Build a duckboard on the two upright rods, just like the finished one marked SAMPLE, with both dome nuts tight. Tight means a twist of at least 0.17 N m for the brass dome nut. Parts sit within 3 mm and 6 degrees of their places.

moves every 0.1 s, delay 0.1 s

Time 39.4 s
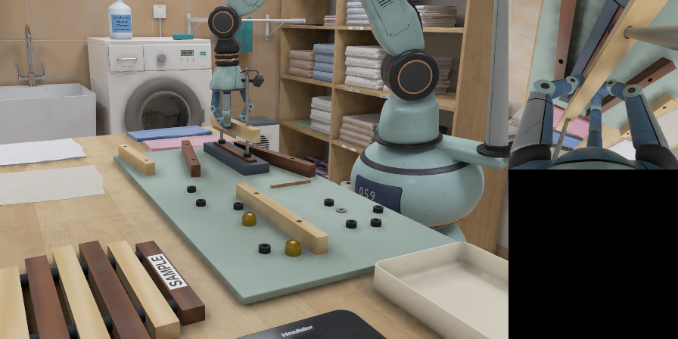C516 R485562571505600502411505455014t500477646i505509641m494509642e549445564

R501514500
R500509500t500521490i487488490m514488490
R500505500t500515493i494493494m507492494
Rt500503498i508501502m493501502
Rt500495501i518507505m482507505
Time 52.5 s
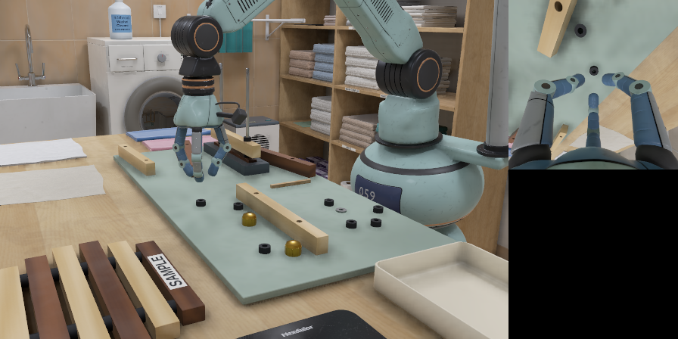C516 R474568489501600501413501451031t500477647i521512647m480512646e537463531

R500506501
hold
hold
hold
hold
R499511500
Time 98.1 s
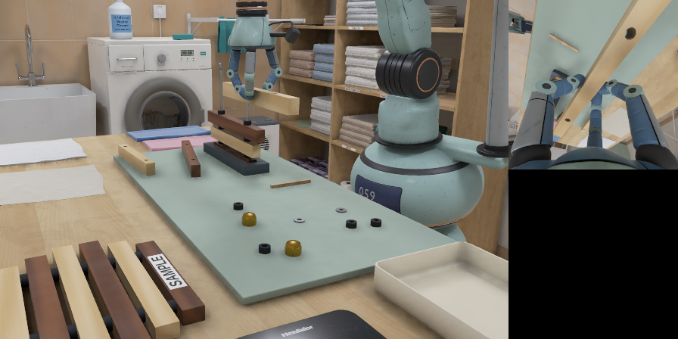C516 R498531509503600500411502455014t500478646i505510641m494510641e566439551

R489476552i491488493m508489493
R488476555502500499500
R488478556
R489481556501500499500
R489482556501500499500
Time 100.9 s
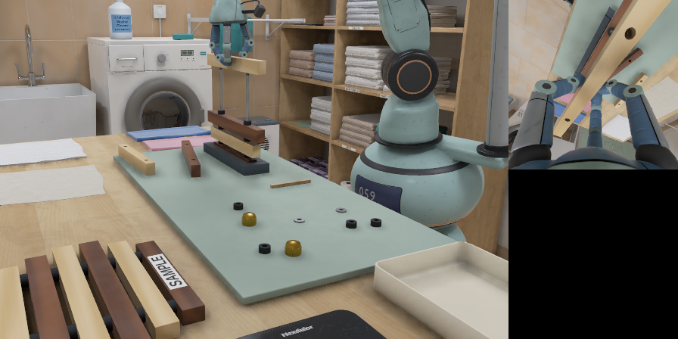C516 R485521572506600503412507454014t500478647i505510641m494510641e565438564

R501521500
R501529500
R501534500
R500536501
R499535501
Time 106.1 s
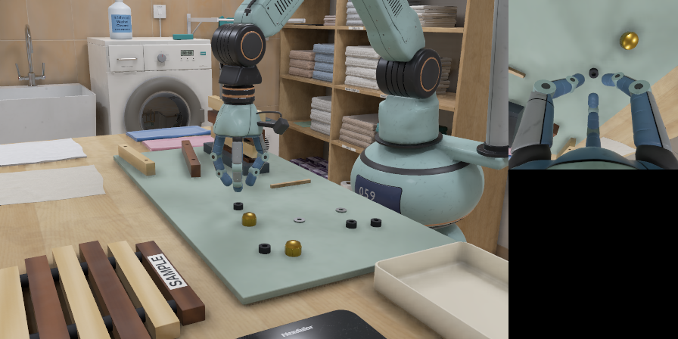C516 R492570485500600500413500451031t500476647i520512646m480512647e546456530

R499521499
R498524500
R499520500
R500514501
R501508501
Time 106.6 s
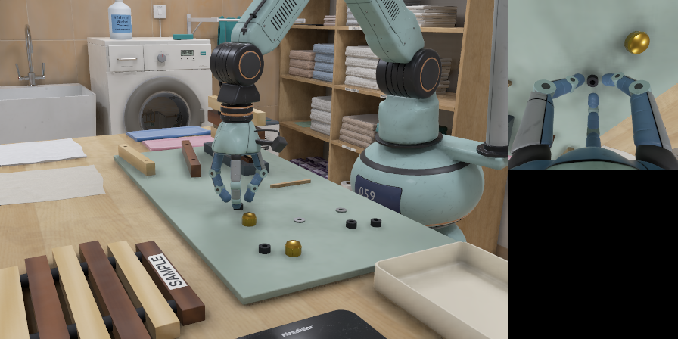C516 R492580484500600500413500451031t500476647i520512646m480512647e542461527

hold
R500503500m499500500
Rt500505500i496498500m504497500
hold
Ri496498500
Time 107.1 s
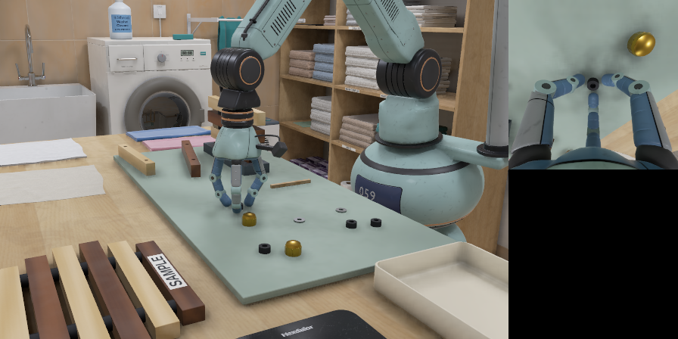C516 R492581485500600500413500451027t500478647i519511647m482511647e542461527

Rt500505500i496497500m504497500
Rt500505500i496497500m504498500
Rt500505500i496497500m504498500
Rt500505500i496498500m504498500
R500502500t500502499i498499499m502499499
R500493501t500504498i494497497m506497497
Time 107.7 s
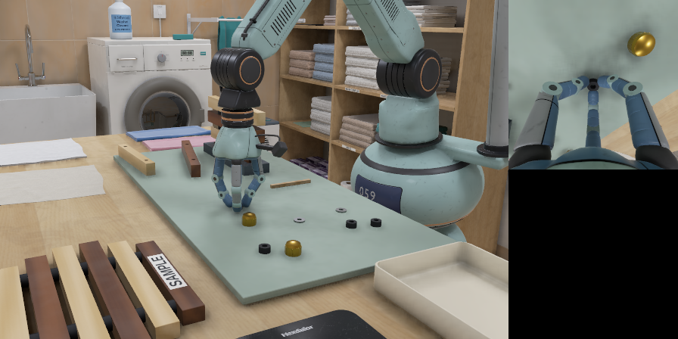C516 R492581485500600500413500451016t500484647i514508647m486508647e542461527

R500482503t500507496i491494494m509494494
R502469512i491495495m509495495
R503462522
R502457532i492496496m508495496
R501455539
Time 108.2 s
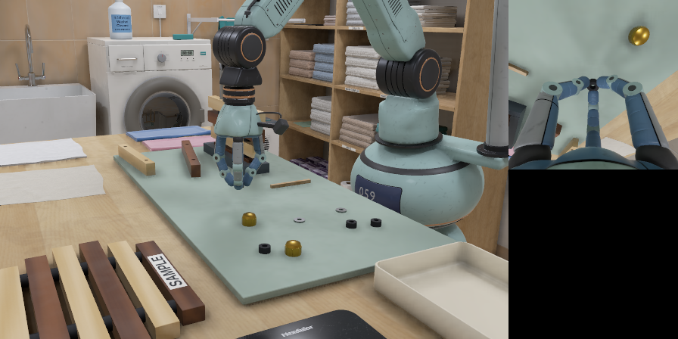C516 R492569490500600500413499451014t500485646i513507646m488507646e547454533

R502456543
R503457546
R503458548
R503459548
R503461548
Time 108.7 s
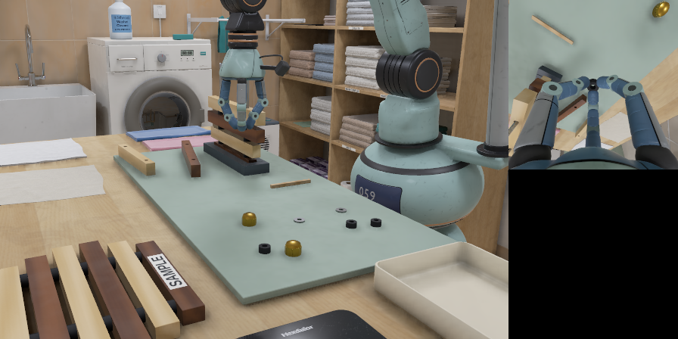C516 R493545513499600499413499451014t500485646i513508646m487507646e561441550

R503461548
R503462547
R502462547
R501465546
R501470543
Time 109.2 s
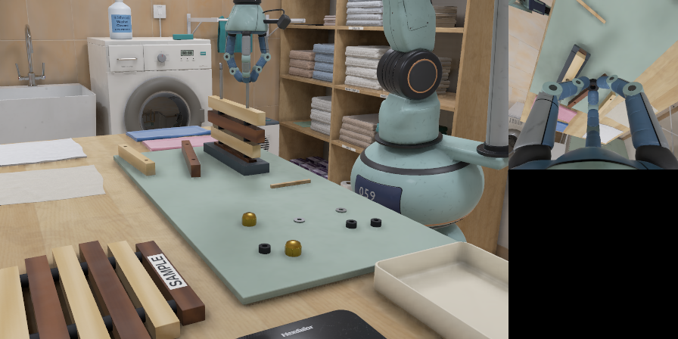C516 R495524539500600499413499451014t500485646i513507646m487507646e576435560

R501482533
R500494522
R499504511
R500509504
hold
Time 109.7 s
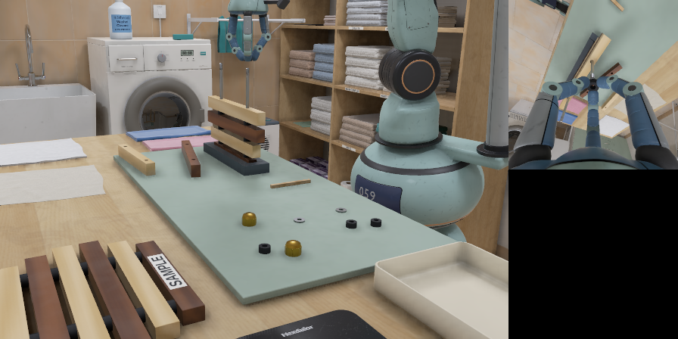C516 R495517554500600499413499451014t500485646i513507646m487507646e580434562

R500502500501500500500
hold
hold
hold
R500502500
R499504499
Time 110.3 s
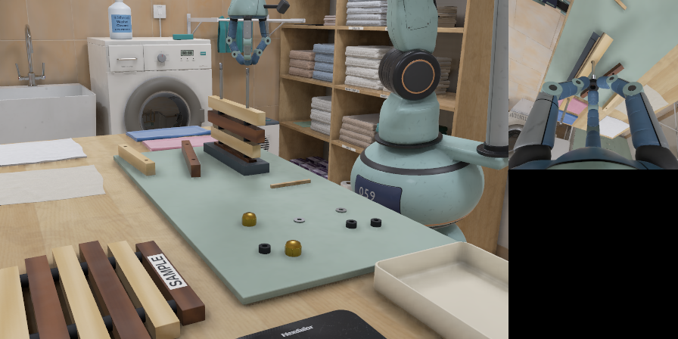C516 R495518554500600500413500451014t500485646i513507646m487507646e579434562

R499506499
R500508500
R500508500
R500506500
R500503500
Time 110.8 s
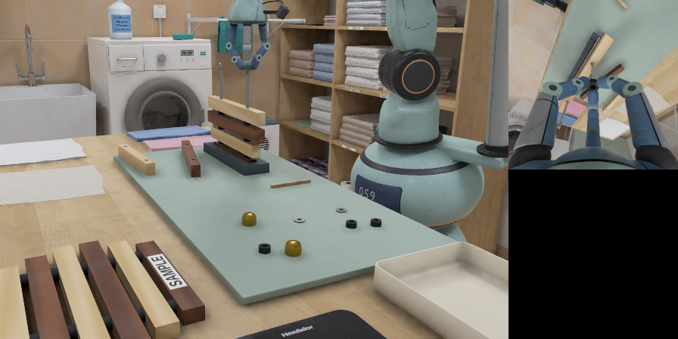C516 R495522554500600500413500451014t500485646i513507646m487507646e578435562

hold
hold
R500513500
R499526500
R499533501
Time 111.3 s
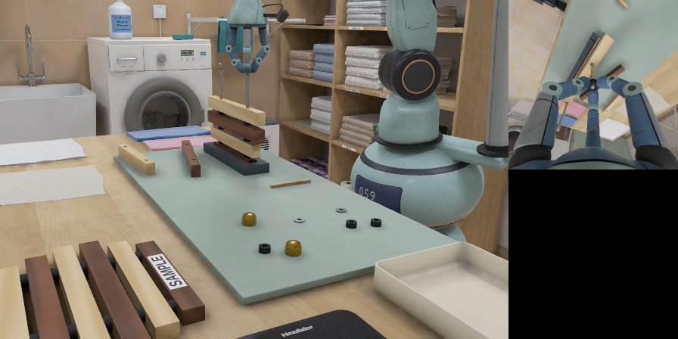C516 R495525554500600500413500451014t500485646i513507646m487507646e577435562

R500533501
R501529500
R501522499
R501515500i493495497
R500509500t500505498i495497498m506496497
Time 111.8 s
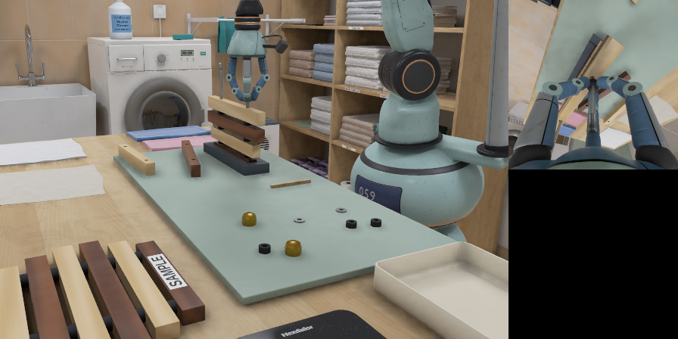C516 R495541554500600500413500451014t500485646i513507646m487507646e571436561

R500505500t500502499i498499499m502499499
Rt500499500i500501500m499500500
Rt500497500i502502500m497501500
Rt500495500i504502500m496502500
Rt500493500i506504500m493504500
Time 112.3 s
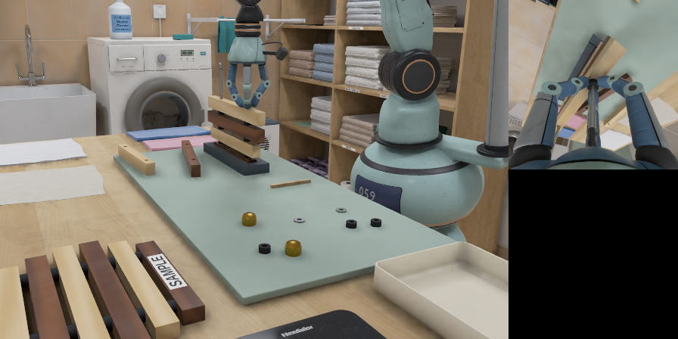C516 R495543554500600500413500451017t500483647i514508647m486508646e570436561

Ri505503500m495503500
hold
hold
hold
R500485500
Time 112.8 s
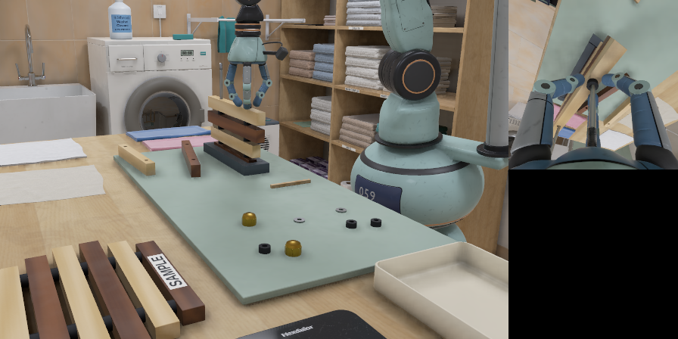C516 R495543554500600500413500451031t500476647i520512646m480511646e570436561

R500468500
R501454501
R501447500
R503452494
R506466486
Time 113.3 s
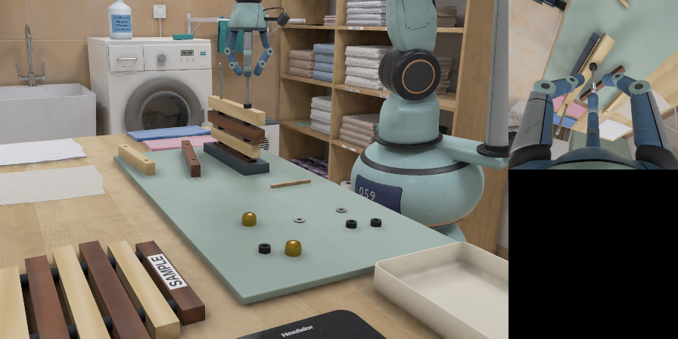C516 R496522554499600500413500451031t500476647i520512646m480511646e578435562

R514486470500499499500
R522501455
R526513448499498500500
R527519446499498500500
R526522447499498500500
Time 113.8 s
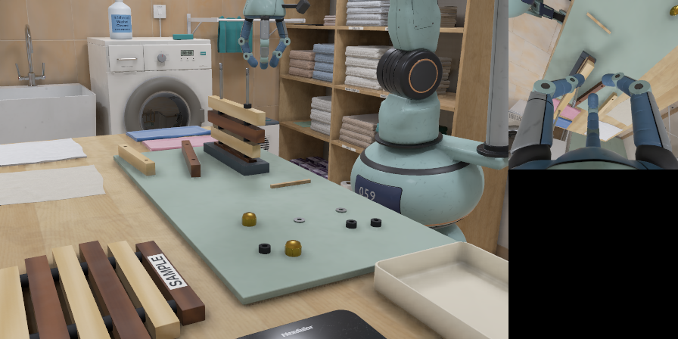C516 R506520534499600501414500449031t500476647i520512646m480511646e584434563

R525525449499498499500
R526527449499498499500
R527529448499497500500
R527530448499497500500
R528531448499497499500
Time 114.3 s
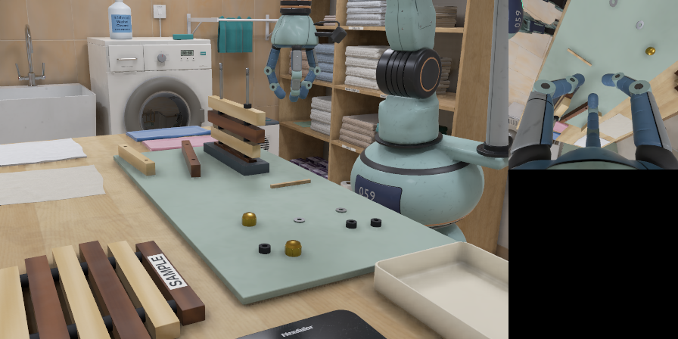C516 R520533506499600501416500445031t500476647i520512646m480511646e580435559

R528532448
R528533449498498500500
R526534452498497500500
R524536454
R522537457499498499500
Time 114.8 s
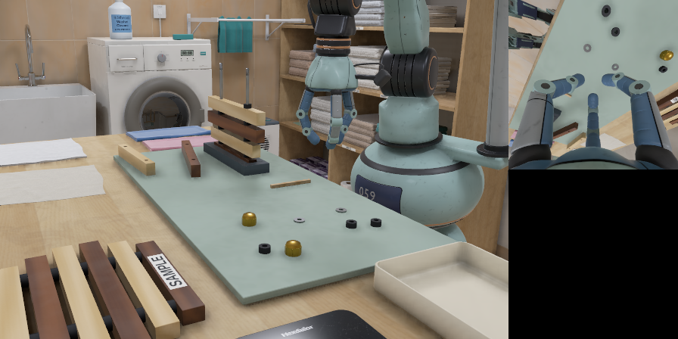C516 R535551479499600501419500442031t500476647i520512646m480511646e572439544

R519536461
R514533471
R509530482
R504523491
R501515496499499500500
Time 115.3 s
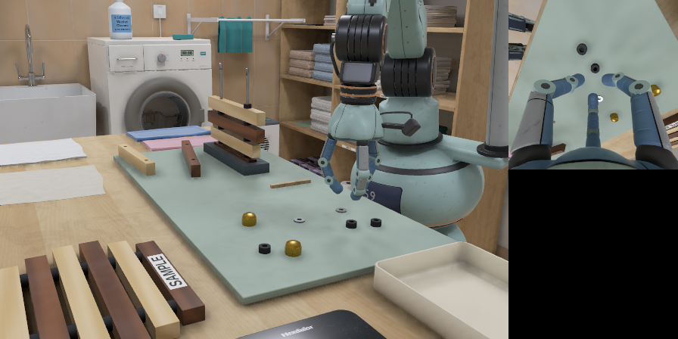C516 R543568464500600501420501441031t500476647i520512646m480511646e567448525

R500507499
hold
hold
hold
hold
R500510499
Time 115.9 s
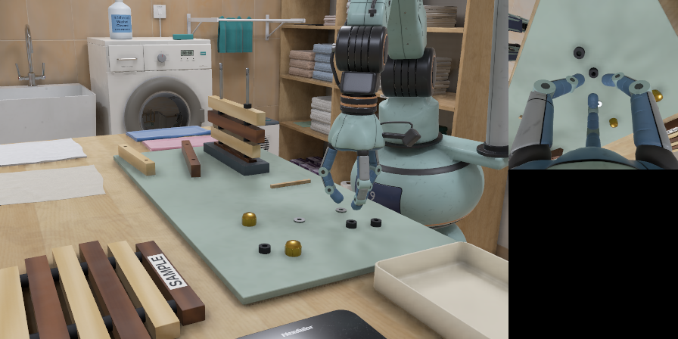C516 R543571463500600500420500440031t500476647i520512646m480511646e566450523

R501520499
R501522499
R501519499
R500513500
R499508501
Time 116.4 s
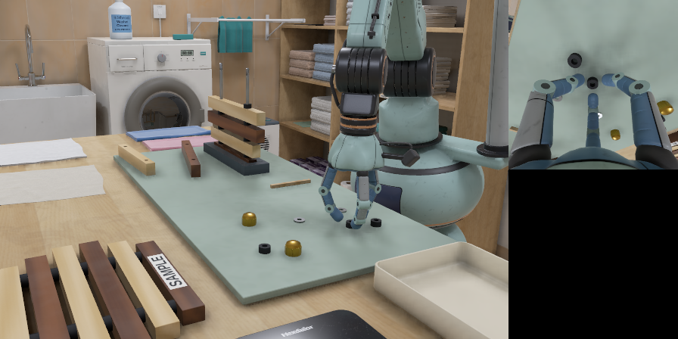C516 R543580462500600500420500440031t500476647i520512646m480511646e565454518

R499504500
R500502500
Rt500505500i496498500m504498500
hold
hold
Rt500505500i496498500m504498500
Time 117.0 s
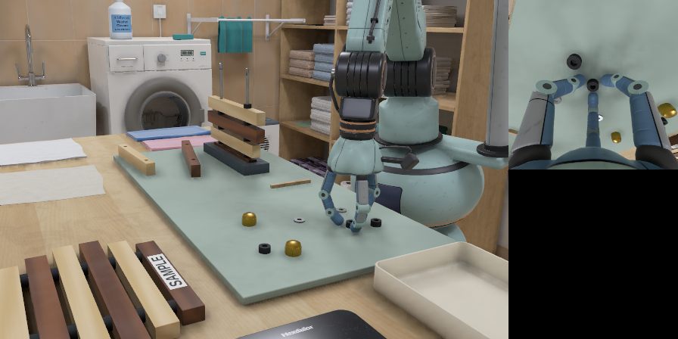C516 R543581463500600500420500440026t500479647i518511646m482510646e564455518

Ri497498500m504498500
Rt500505500i496498500
Rt500505500i496498500m504498500
R499500499t500505500i496497500m504498500
R499492499t500502498i497498498m503498498
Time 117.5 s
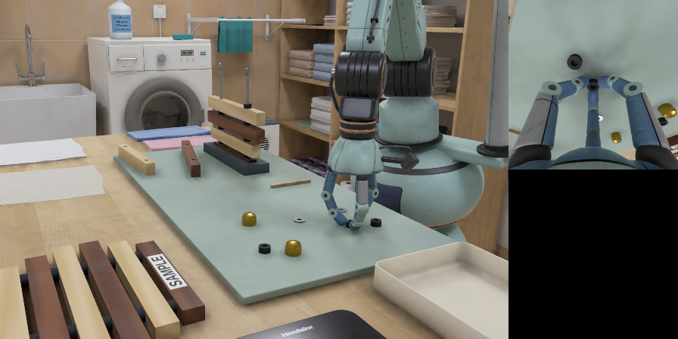C516 R543581463500600500420500440016t500484647i514508647m486508647e564455518

R499480500t500505497i493496496m507496496
R497464504t500506496i491495494m509495494
R495453509i492495496
R490448520i493496496m508496496
R486449531
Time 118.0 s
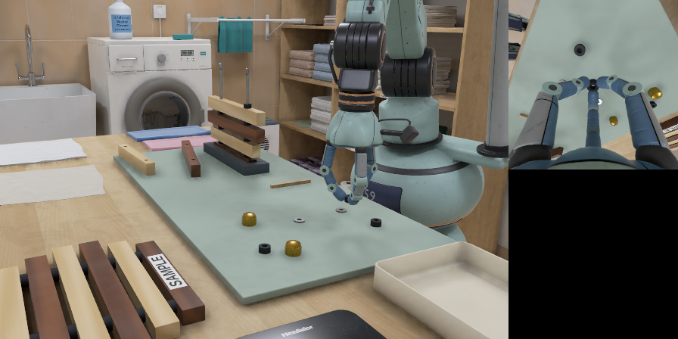C516 R541567464500600500420500440014t500485646i513507646m487507646e567448526

R481454538
R477459542
R476464544
R476468547
R475471550
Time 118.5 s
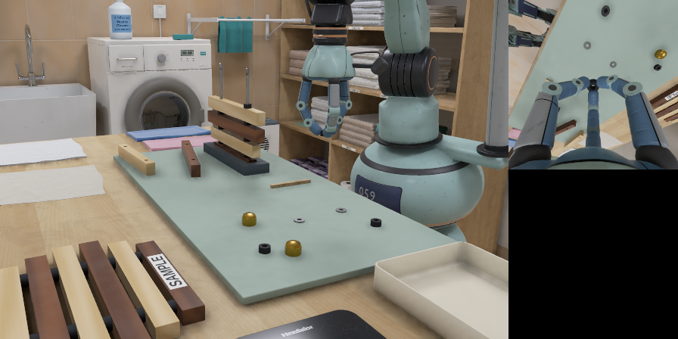C516 R531542484500600499420499440014t500485646i513507646m487508646e574438548

R474472552
R473473554
R472475556
R471478556
R471481556
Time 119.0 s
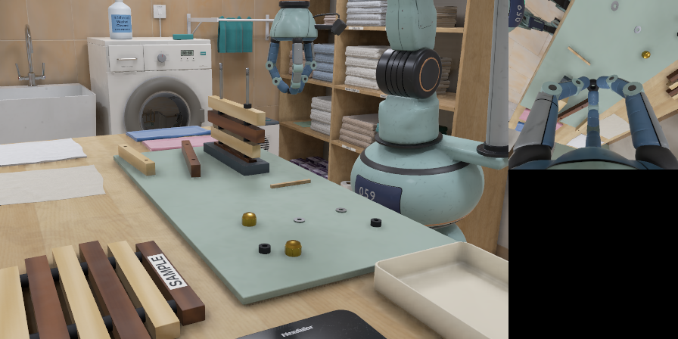C516 R517527512500600499420499440014t500485646i513507646m487508646e582434561

R471482556i492497496m507495496
R470483557
R470486557
R470489558
R470489558
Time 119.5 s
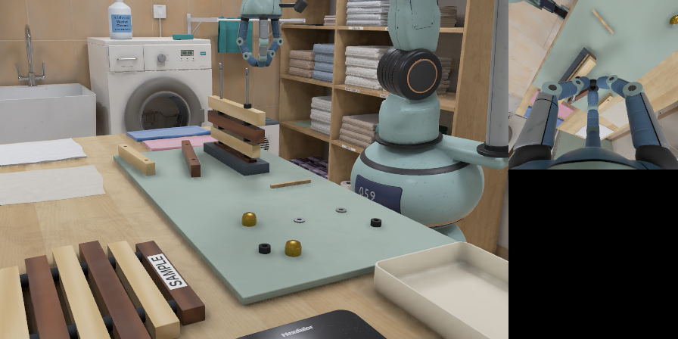C516 R501518543500600499420499440014t500485646i512508645m486507646e583434562

R471489558
R471491559
R470494559
R472498555
R475503549
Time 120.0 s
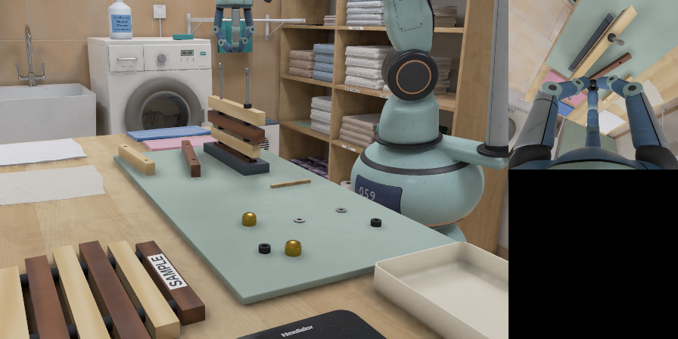C516 R485512574500600499420500440014t500485646i512508645m486507646e570436564

R482510536i493497497m509496496
R489515523
R495515511
R499512503
R501507500
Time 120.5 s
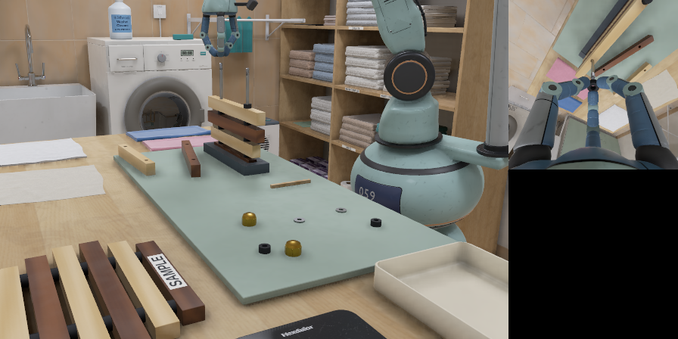C516 R477517590500600499420500440014t500486646i512508646m487507646e560439569

R501503500
hold
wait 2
R500501499
R501503499
R501506499
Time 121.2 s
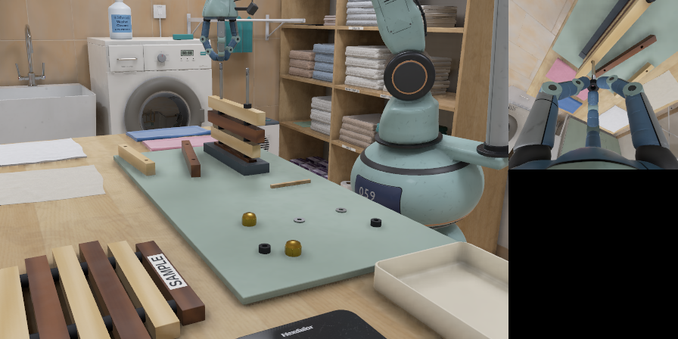C516 R477519590500600500420500440014t500486646i513508646m487507646e560439569

R500508499
R500507500
R500505500
hold
hold
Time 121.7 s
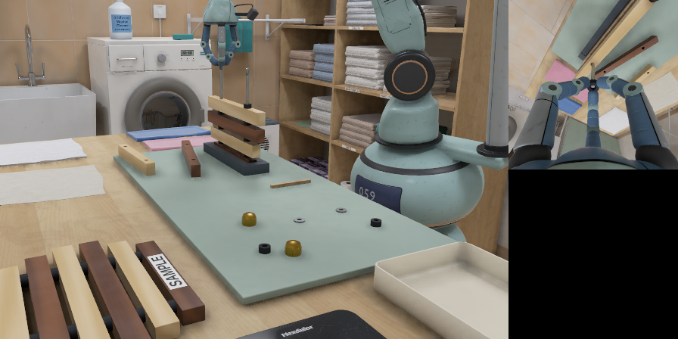C516 R477522590500600500420500440014t500486646i513508646m487507646e559439569

hold
R500512500t500505498i492498497m510495495
R500525500
R500533500
R501534501
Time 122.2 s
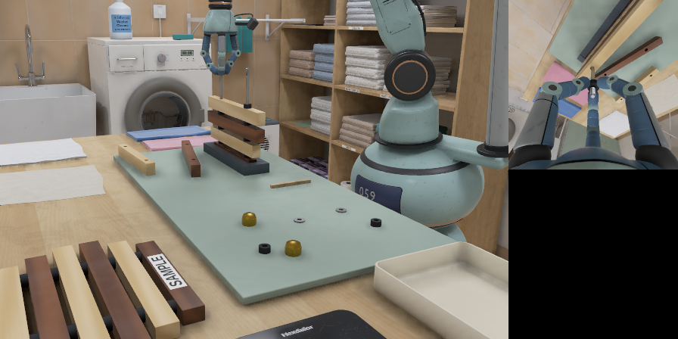C516 R477530590500600500420500440014t500486646i512508646m487507646e558440569

R501530501
R500524500
R500515500
R500509500t500503498i494497497m507497496
R500505500t500501500i498499499m503499499
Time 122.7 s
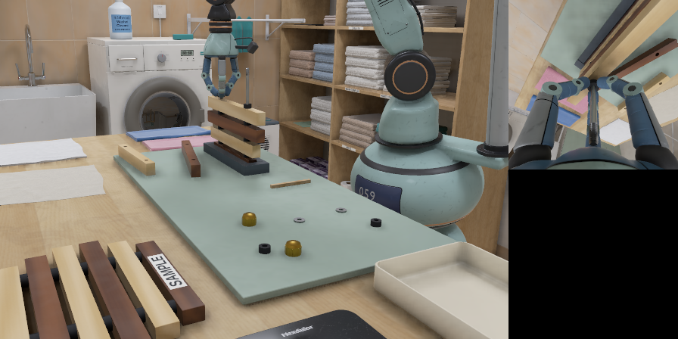C516 R478542590500600500420500440014t500486646i512508646m487507646e553442570

Rt500499500i501501500m499501500
Rt500497500i503502500m497502500
Rt500495500i504503500m496502500
Rt500493500i506503500m494503500
Rm496502500
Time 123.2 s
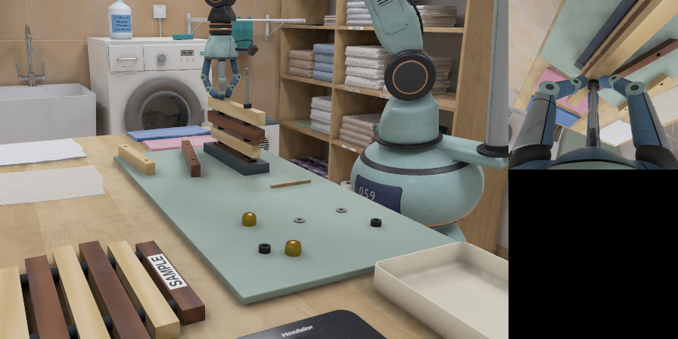C516 R478543590500600500420500440022t500481646i516510646m483510646e553442570

hold
hold
Rt500499501
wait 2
R499484500
R499467500
